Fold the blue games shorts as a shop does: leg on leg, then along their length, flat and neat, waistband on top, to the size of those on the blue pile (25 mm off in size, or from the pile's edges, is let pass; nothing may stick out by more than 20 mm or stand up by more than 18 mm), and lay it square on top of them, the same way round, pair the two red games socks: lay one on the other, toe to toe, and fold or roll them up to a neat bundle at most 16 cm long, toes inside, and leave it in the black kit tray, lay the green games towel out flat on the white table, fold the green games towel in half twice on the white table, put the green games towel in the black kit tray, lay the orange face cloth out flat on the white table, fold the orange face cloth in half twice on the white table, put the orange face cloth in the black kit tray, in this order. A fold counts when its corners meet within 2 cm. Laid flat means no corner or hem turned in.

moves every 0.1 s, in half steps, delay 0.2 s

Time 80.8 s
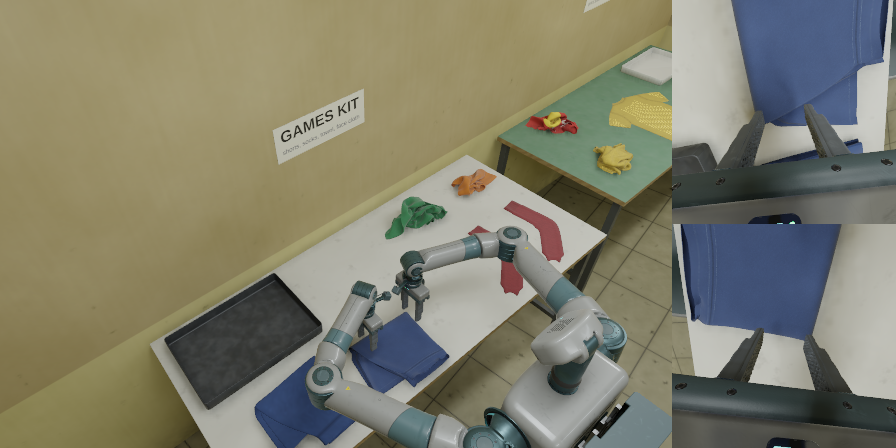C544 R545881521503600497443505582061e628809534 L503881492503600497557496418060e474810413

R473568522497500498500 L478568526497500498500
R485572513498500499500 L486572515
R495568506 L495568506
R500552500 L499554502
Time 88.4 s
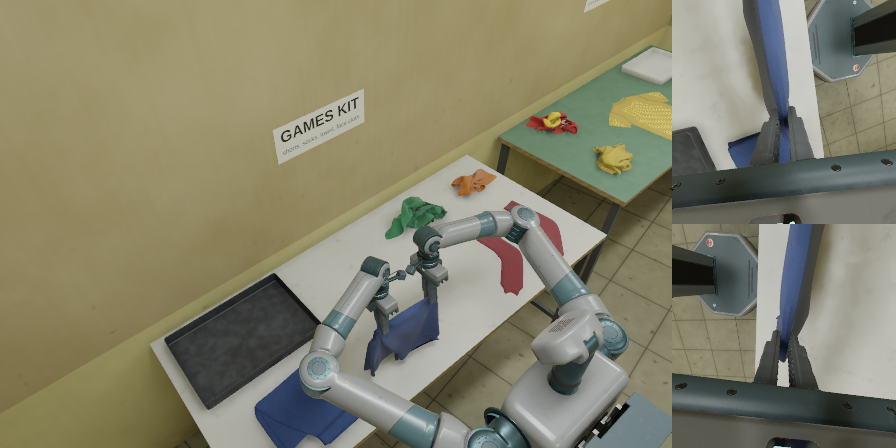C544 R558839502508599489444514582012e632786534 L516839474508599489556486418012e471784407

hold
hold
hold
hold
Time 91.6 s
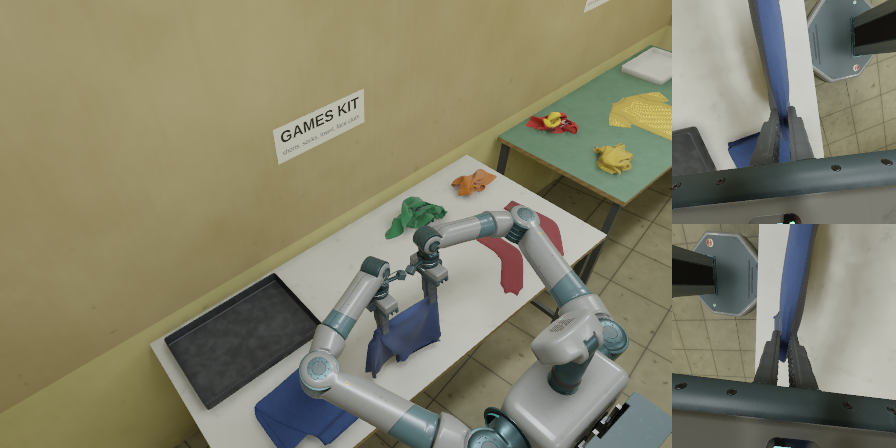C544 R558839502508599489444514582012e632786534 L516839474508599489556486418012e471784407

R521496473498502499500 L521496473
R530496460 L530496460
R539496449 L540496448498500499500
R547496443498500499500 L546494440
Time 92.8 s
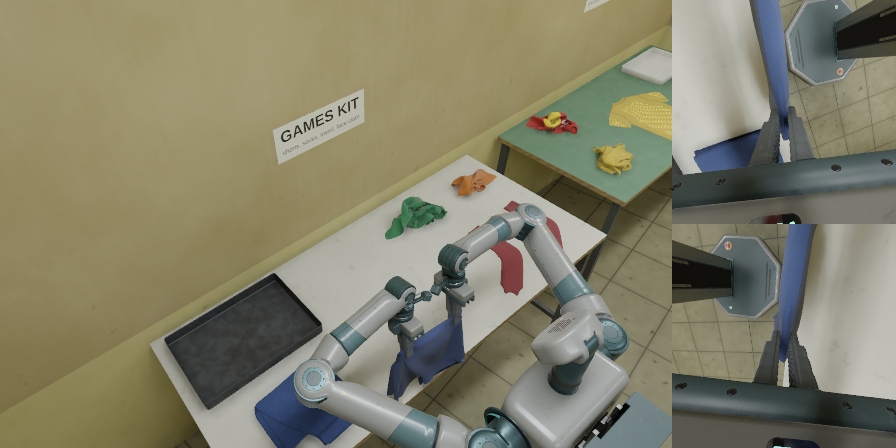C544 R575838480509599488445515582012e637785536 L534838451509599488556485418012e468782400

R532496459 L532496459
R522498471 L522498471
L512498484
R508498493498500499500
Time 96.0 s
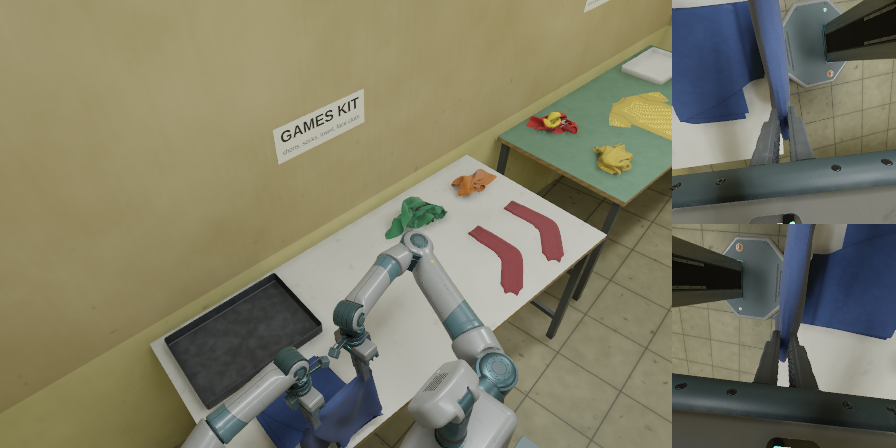C544 R498838434512599488432517572012e542783508 L462838400513599488568483429012e397781345

hold
hold
hold
hold
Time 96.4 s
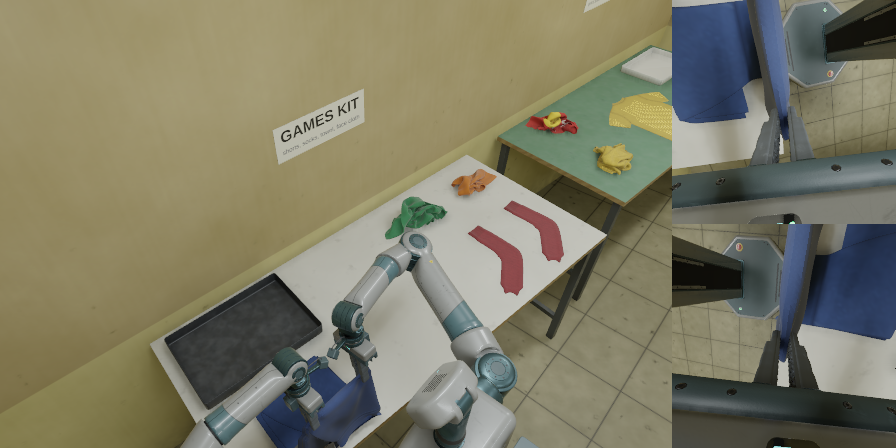C544 R498838434512599488432517572012e542782508 L462838400513599488568483429012e397781345

hold
hold
hold
hold
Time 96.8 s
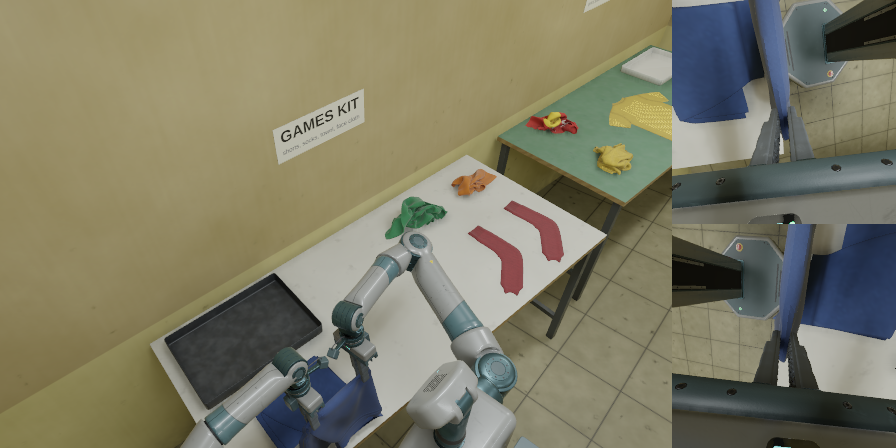C544 R498838434512599488433517572012e542782508 L462838400513599488568483429012e397781345

hold
R501498499
hold
hold
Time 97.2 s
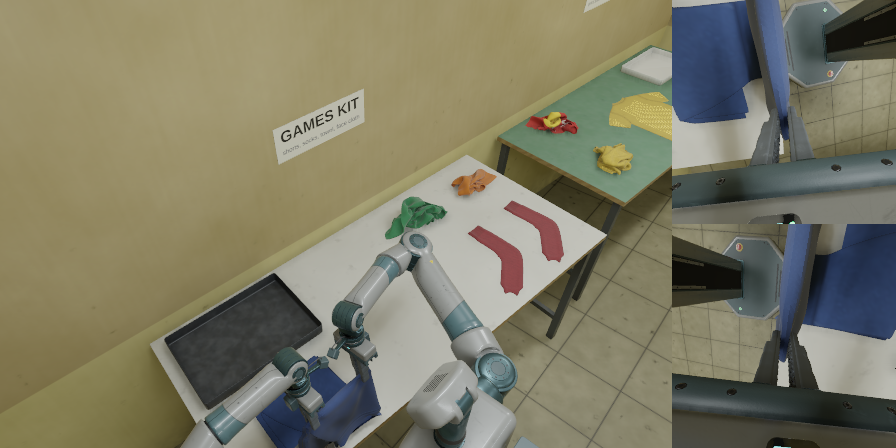C544 R498838434512599488433517572012e542782508 L462838400513599488568483429012e397781345

hold
hold
hold
hold
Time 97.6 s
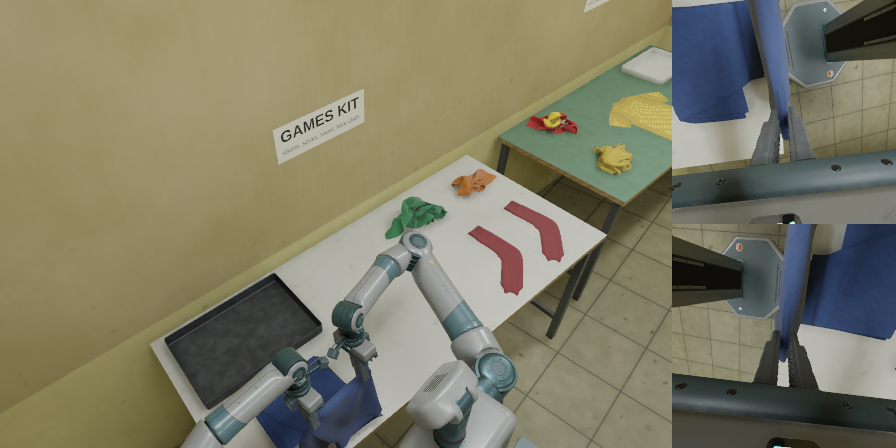C544 R498838434512599488433517572012e542783508 L462838400513599488568483429012e397781345

hold
hold
hold
hold
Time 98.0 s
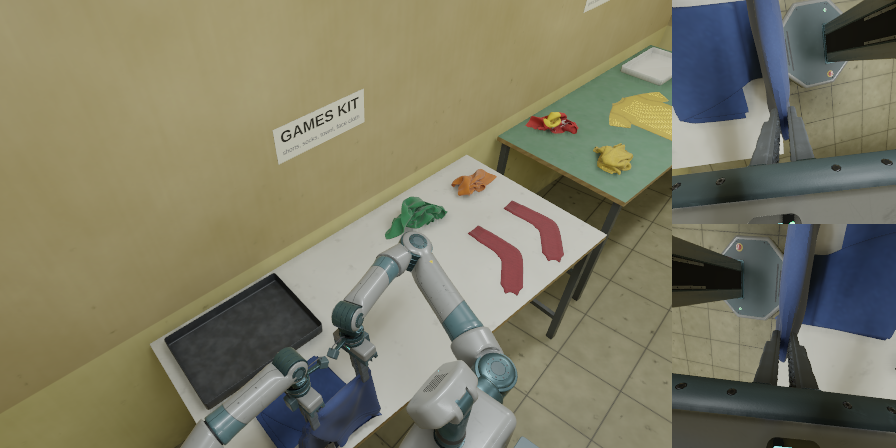C544 R498838434512599488433517572012e542783508 L462838400513599488568483429012e397781345

hold
hold
hold
hold
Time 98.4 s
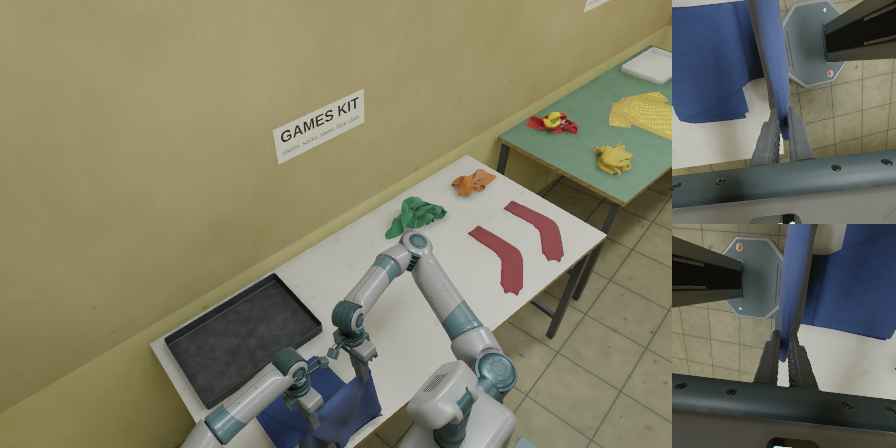C544 R498838434512599488433517572012e542783508 L462838400513599488568483429012e397781345

hold
hold
hold
hold
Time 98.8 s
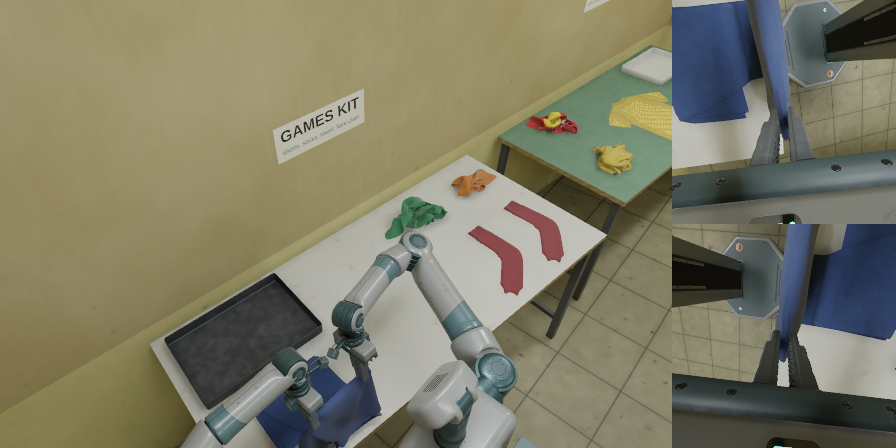C544 R498838434512599488433517572012e542783508 L462838400513599488568483429012e397781345

hold
hold
hold
hold
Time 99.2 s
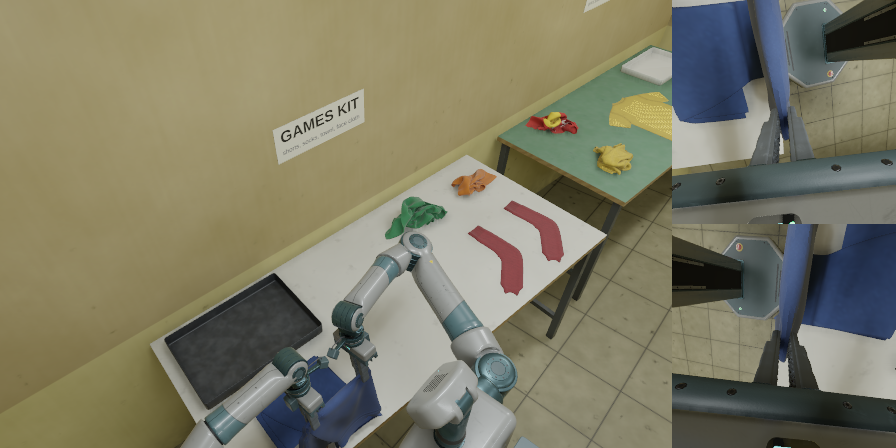C544 R498838434512599488433517572012e542783508 L462838400513599488568483429012e397781345

hold
R501504499 L501504499
R501510499 L501510499499500501500
R501522499497500500500 L500522500497500500500
R501532501494500500500 L500532503494502500500
R498540504494500500500 L497540506494502500500
R494542508494500500500 L493542510493502501500
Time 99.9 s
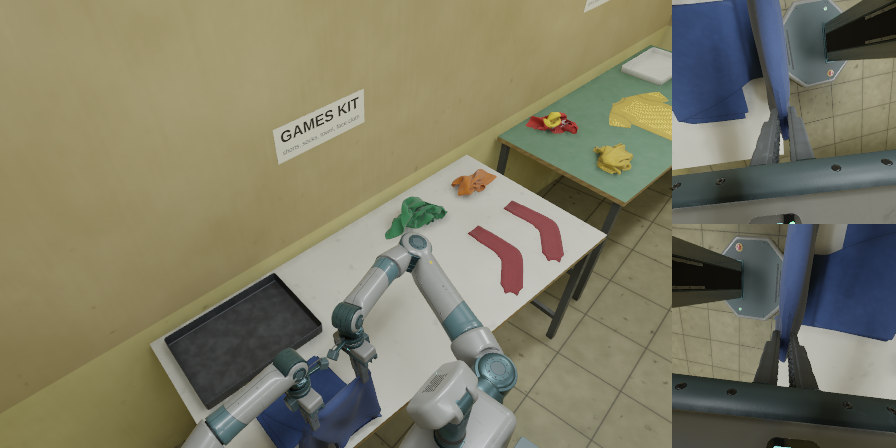C544 R498840434512598487433518572012e542784508 L462840400513598487568482429012e397782346

R490540512493502498500 L487540515493502498500
R484536518493502498500 L482534519493500498500
R478532526494500497500 L475530526494500497500
R471528533494500497500 L471526530494500497500
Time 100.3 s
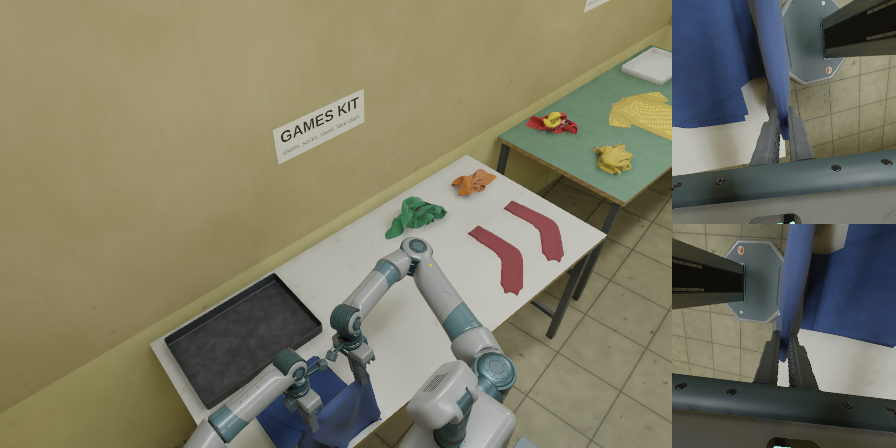C544 R496848436513598482433522571012e544792510 L460848402513598482567478429012e397788349

R468524536496500496500 L468524533494500497500
R466522534496500496500 L468524533494500497500
R468522533494500497500 L468522533494500497500
R468522533494500497500 L468522533494500497500
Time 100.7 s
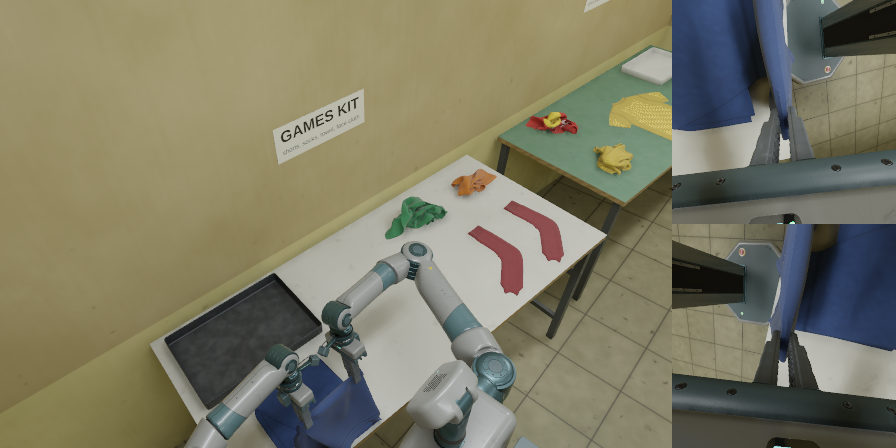C544 R491853441516597479434526570012e545796510 L455852407516597479566474430012e397792351

R469520534494500497500 L468520533496500496500
R469520534496500496500 L468520533496500496500
R469520534496500496500 L468520533496500496500e506512521
R471522533496500496500e492512497 L469522532494500497500
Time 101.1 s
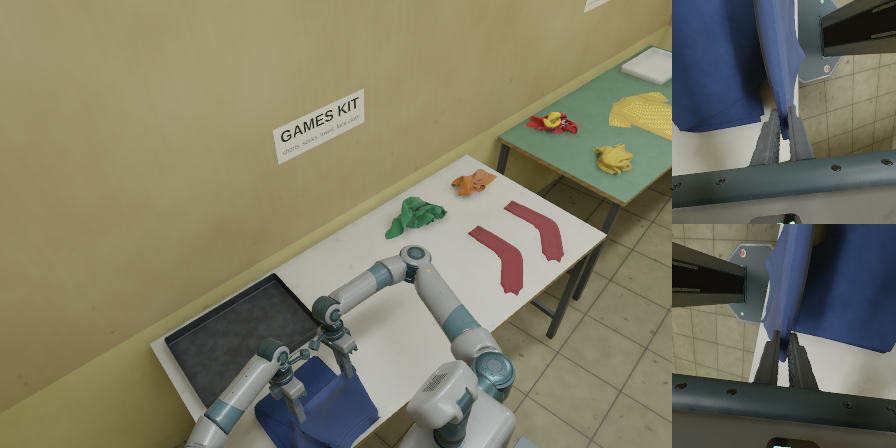C544 R485857448518595475434530569012e544801510 L449857414519595476566469431012e398796355

R469524532494500497500e486516494 L469524532494500497500
R471524530494500497500 L471526530494500497500
R471528530493500496500 L471528530494500497500
R472528529493500496500 L472528529493500496500
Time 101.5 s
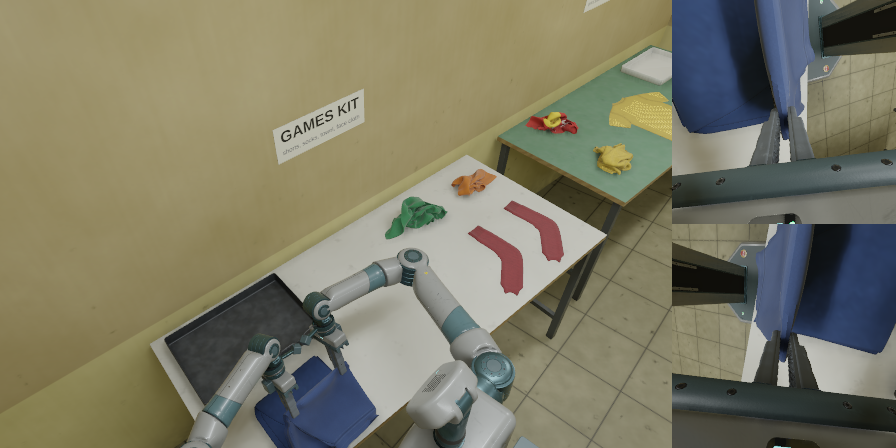C544 R480861453521594473435534568012e542803509 L444860419521594473565466432012e399797358

R474530530493500496500 L472528529493500496500
R474530530496502496500 L472530529493500496500
R474530530496502496500 L472530529494500497500
R472530529496500496500 L474530527494500497500
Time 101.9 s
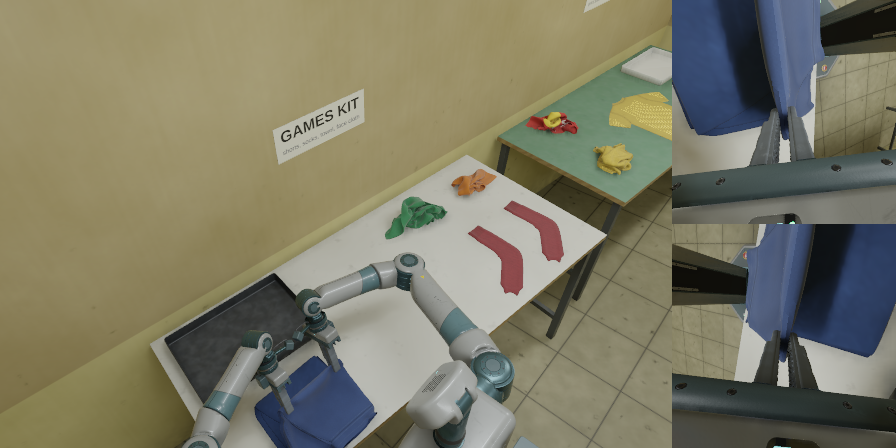C544 R475866458524592468436539566012e540807508 L439866424524592468564461434012e400801363

R474532527494500497500 L474532527494500497500
R475532526493500496500 L475534526493500496500
R475532526493500496500 L475534526493500496500
R475534526495500494500 L475534526493502496500e524520540
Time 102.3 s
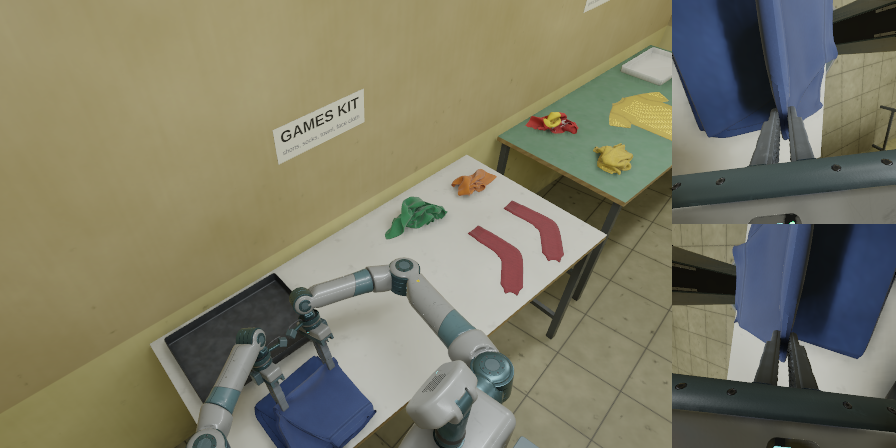C544 R470872464527590464438544565012e536812506 L434872430527589464562456436012e403806370

R477534528496500496500 L475536526494502497500e525508545
R475534526496500496500 L475534526494500497500e528500550
R477534528494500497500 L475534526494500497500e531508550
R475534526493500496500 L475532526496500496500e532516552
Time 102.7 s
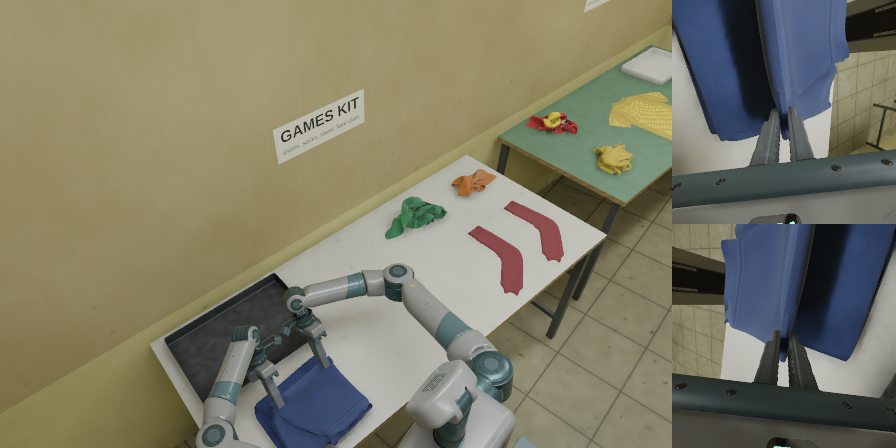C544 R466878469530587461439549563012e531815503 L429878435530587460561451438012e407808376

R475534526493500496500 L475534526495500494500
R475532526495500494500 L475532526493500496500
R477530525495500494500 L477530525493500496500
R480526522496500496500 L481526521494502497500
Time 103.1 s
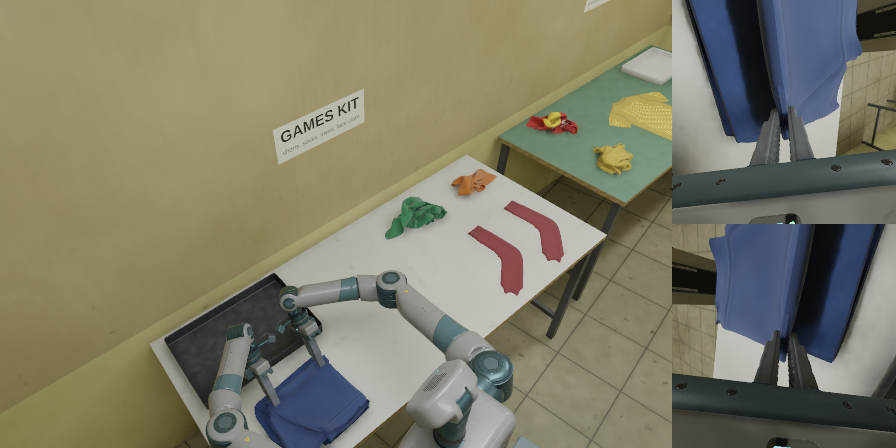C544 R462884473532585457441553561012e526818499 L425883439533585458559447439012e411810382

R485518517497500497500 L485518514496502498500
R491512511499500499500 L491512508
hold
L500502500500500500500
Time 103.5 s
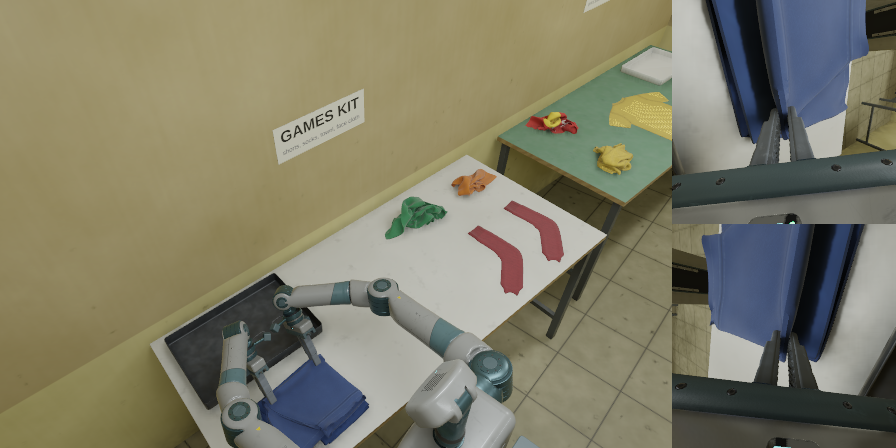C544 R458888477534582455442557559012e519821494 L422888443535582455558443441012e418814391

hold
hold
hold
R499498501501500501500 L499498499501500501500
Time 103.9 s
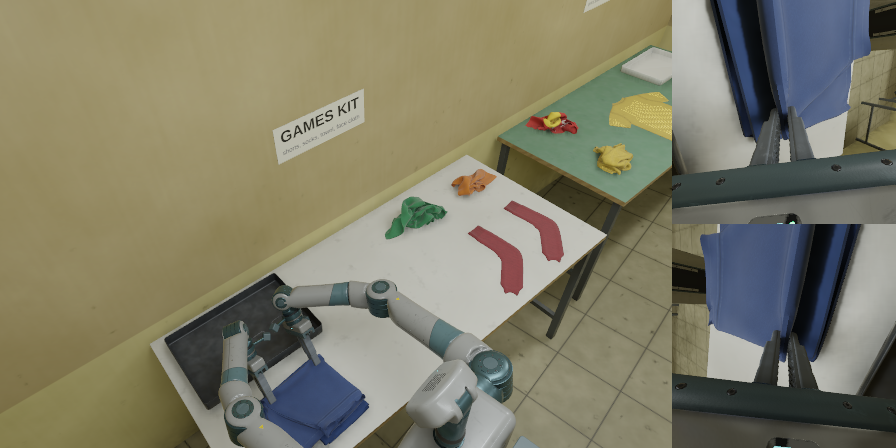C544 R458889477535582454442557559012e518821493 L421889443535582454558443441012e420815393

R496498504504500504500 L496498501504500504500
R491500508510500507500 L490500507510500507500
R487500512512500510500 L487500512512500510500
R484502515517500512500 L484502515517500512500
R483502516518500513500 L483502516517500512500
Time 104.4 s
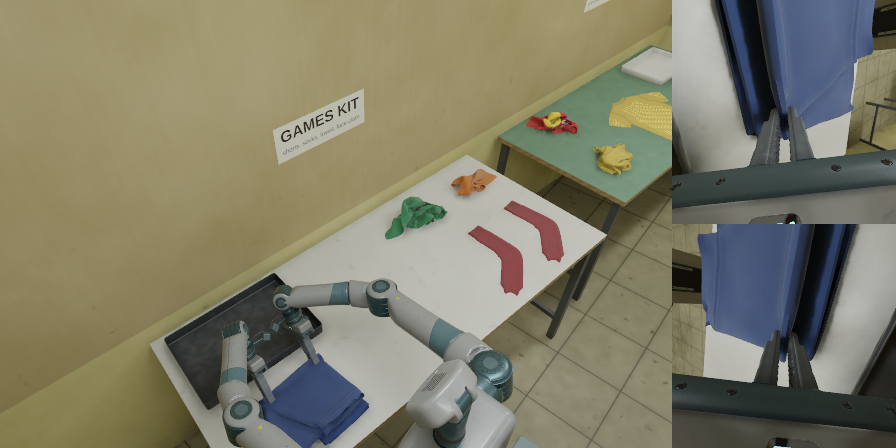C544 R456889479532585458441552561012e519820494 L420889445532585458559447439012e419814391

R481502518517500515500e504482507 L481502515517500512500
R483502516515500513500e503484506 L481502515517500512500
R485502514512500510500 L485500514514500512500
R490502510510500507500 L490500510510500507500
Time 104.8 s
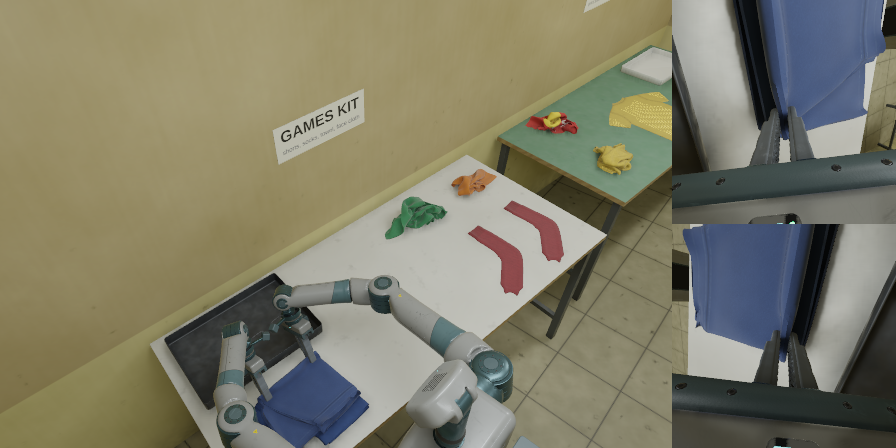C544 R453890481526590465438543565012e520819495 L417890447527590465562456435012e416813389

L496498504507500504500
hold
hold
R501498499501500501500
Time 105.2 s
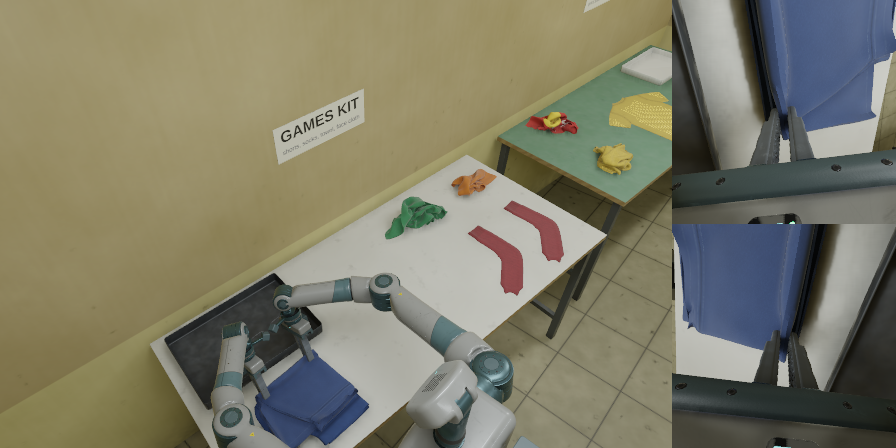C544 R452890483523592470436538567012e521817496 L415890449523593470564463433012e414812386

hold
hold
hold
R500500500501500501528 L501498499500500500528
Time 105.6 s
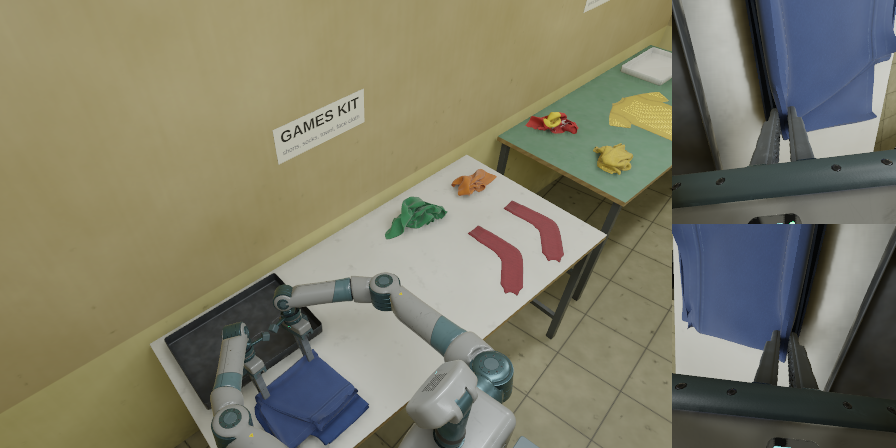C544 R452890483523593470436538567012e521817496 L415890449523593470564463433012e414812386

hold
L501498499
R503498497500500500500
hold
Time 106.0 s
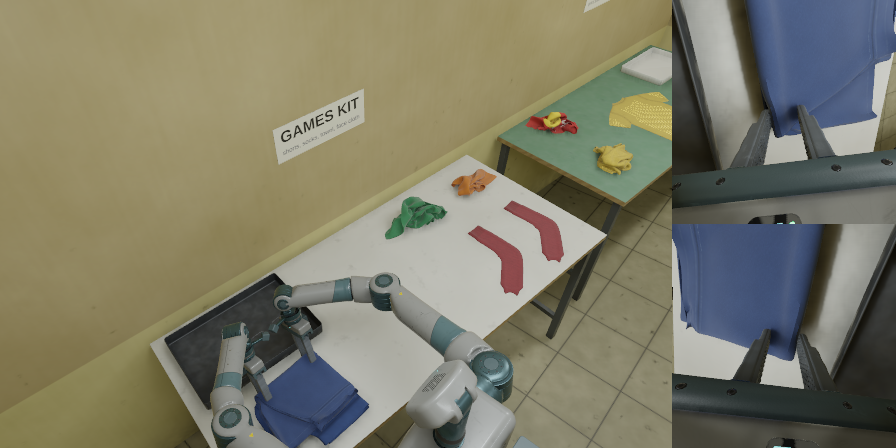C544 R451890483522593470436537567040e521817496 L415890449523593470564463433040e414812386

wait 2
R501498499
R500496500 L501498499
R500496500501500501500 L500496500501500501500
R497490503504500504500 L497490503504500504500
R494482505508500506500 L494482505508500506500e496482501
R491470511510500507500 L490472510510500507500
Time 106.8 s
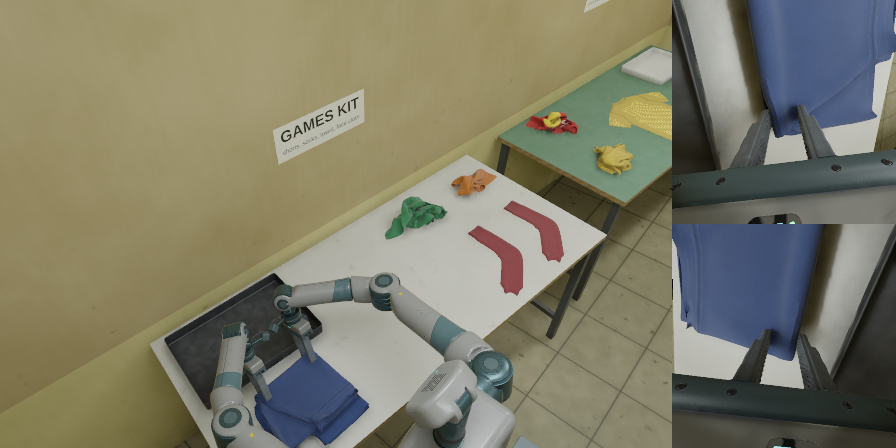C544 R451890484522593470436537567040e521817496 L415890449523593470564463433040e414812386

R488462511511500509500 L488462511511500509500
R488458511512500510500 L490456512512500510500
R491456508514500512500 L493454510515500510500
R498454504518500513500 L498456504518500513500
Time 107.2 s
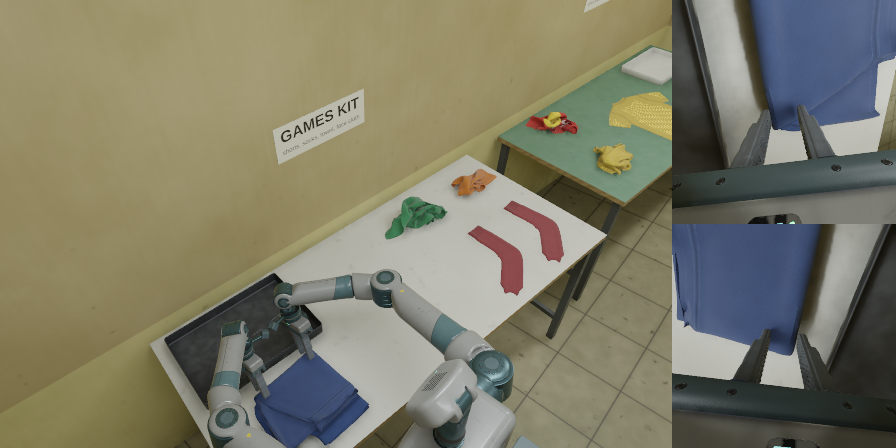C544 R450886485519595475435531569040e522813498 L413886451519595475565469431040e412807384

R506454500521500516500 L506454500521500516500
R514452492522500518500 L520454495522500518500
R525452485523500519500 L530450491525500518500
R533450480523500519500 L540450487525500518500e473460445
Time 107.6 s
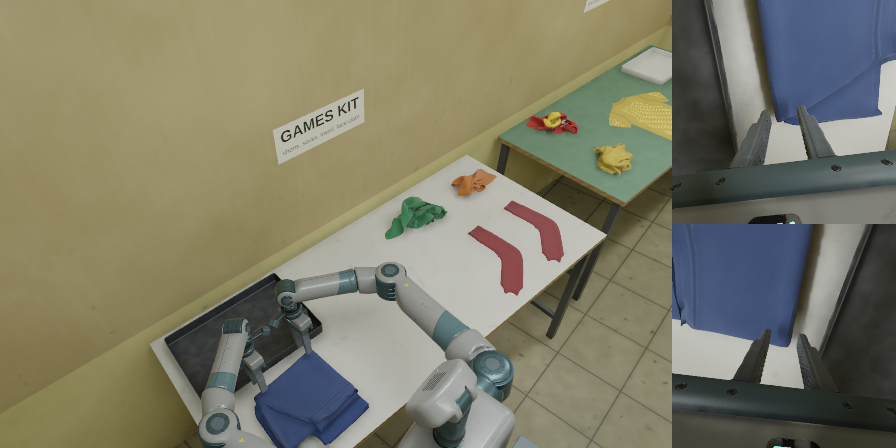C544 R449879486512598485433519571040e526808501 L412879452511598484567481429040e408802378

R539448474523500519500 L547446483525500518500
R535454476519500515500 L543456484521500513500
R523472484 L529472487
L513488493
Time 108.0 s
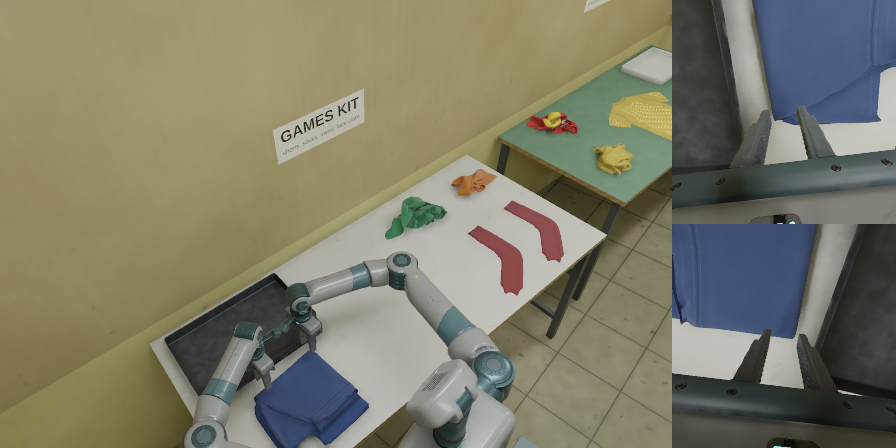C544 R453871484500600499432501573040e536802506 L418871451500600499568499427040e403795368

hold
hold
R503498497
hold
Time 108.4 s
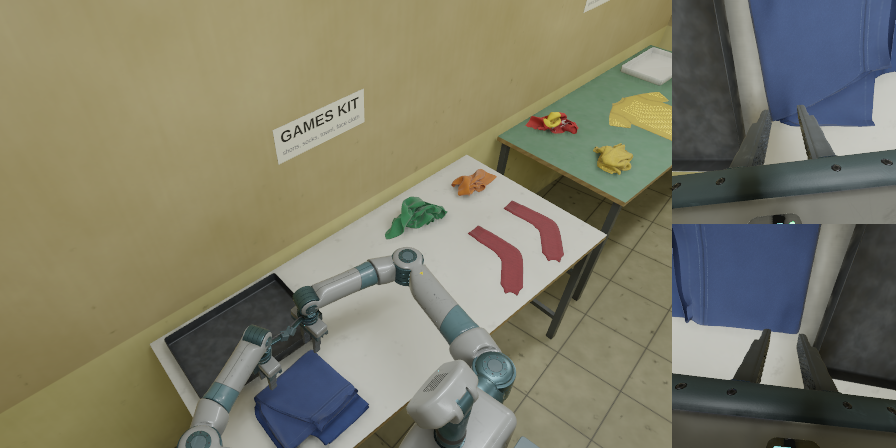C544 R456868482497600504432495573040e538800508 L421868449497600505568506427040e401792364

hold
R501496499
L501498499
hold
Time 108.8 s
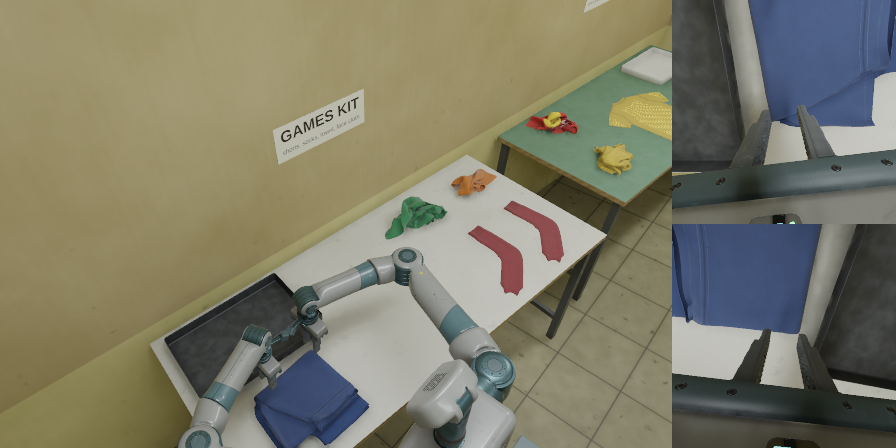C544 R456868482497600504432495573040e538800508 L421868449497600504568505427040e401792364

hold
B499500500
B491501498
B477502495
R507494493 B462504492
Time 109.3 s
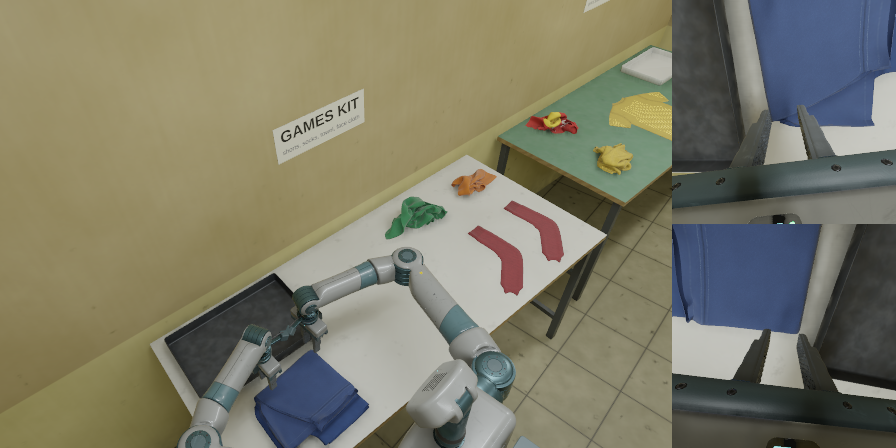C544 R456867482497600504432495573040e538800507 L421868449497600504568505427040e401792364

B452505490
B446505489
B447505489
B454505490
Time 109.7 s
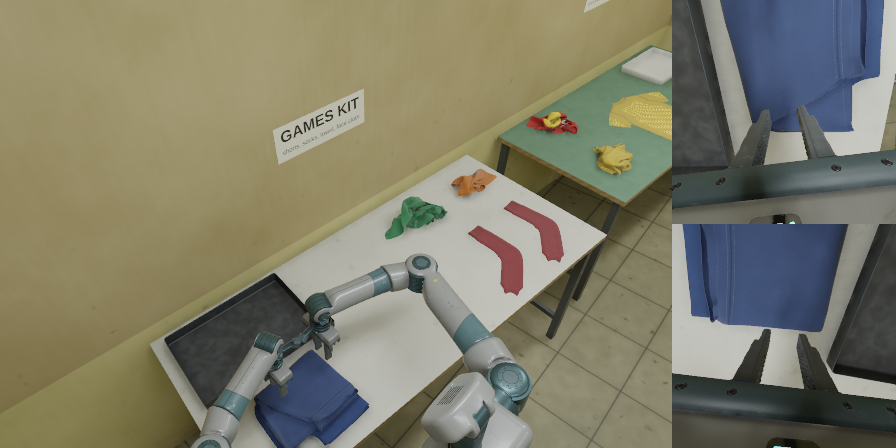C544 R469867473497600504433495574040e552800497 L433867441497600504567505426040e411792356

B467504492
B482502496
hold
hold
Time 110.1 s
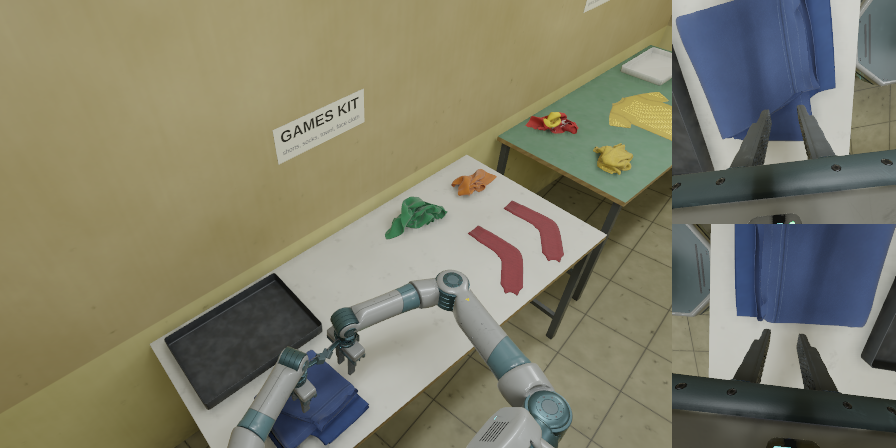C544 R487867459497600504436495576040e570800480 L450867428497600505564506424040e426793345

L501498499
hold
hold
hold
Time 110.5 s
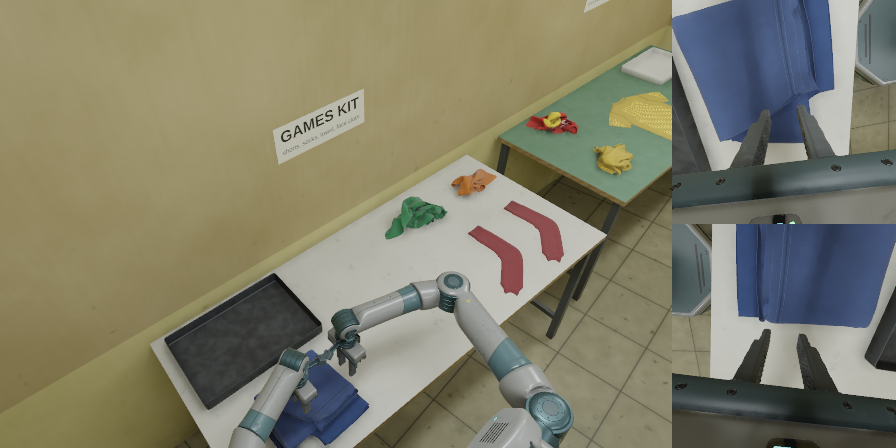C544 R486868460497600504436495576040e570800480 L449868429498600504564505424040e425792345

hold
hold
hold
hold
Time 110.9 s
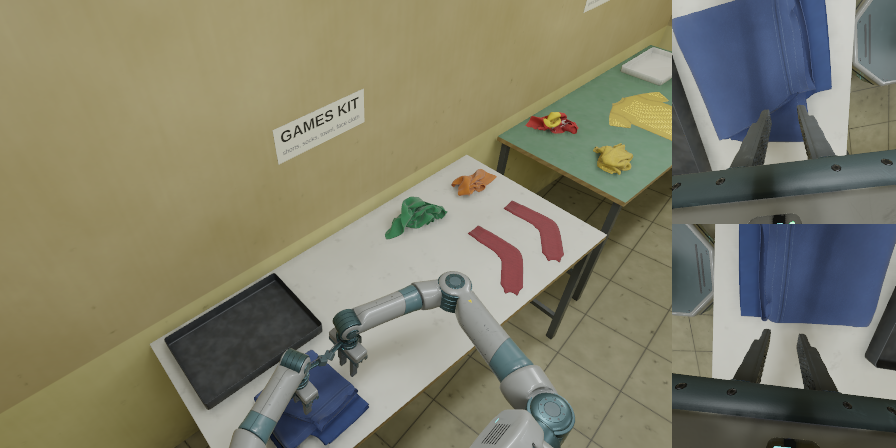C544 R487867459497600504436495576040e570800480 L450867428497600505564505424040e425792344

hold
R504498496503500503500 L504498496503500503500
R505500491506500506500 L508500494506500506500
R508502483512498511500 L517502488512498511500
